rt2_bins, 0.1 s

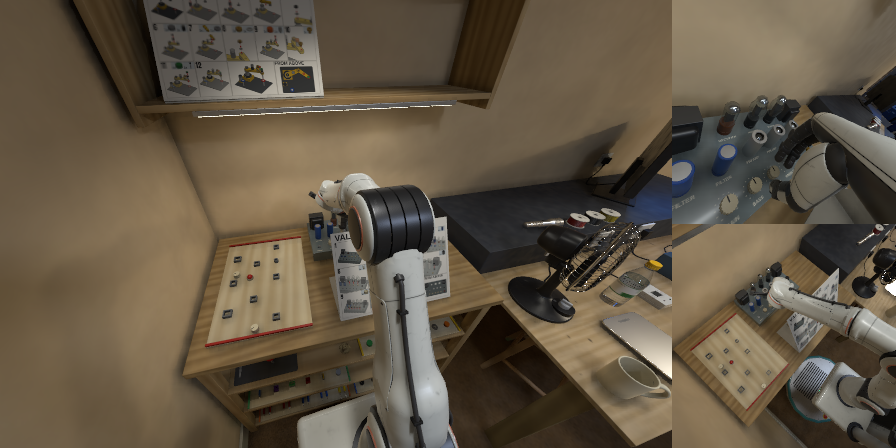R 722 -127 934, 5 -1 -100, 50 -87 3, 30, tips 21 41 177, 34 93 178, 9 92 178, -14 57 94, -30 56 84. Base. Camera 26 132 1545, 77 -21 -61, -27 -96 0

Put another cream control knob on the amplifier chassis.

0 127 142 131 128 127 126 198 128 128 128 128 128 128 128 128 128 128 128 128 128 128 128 128 128 128
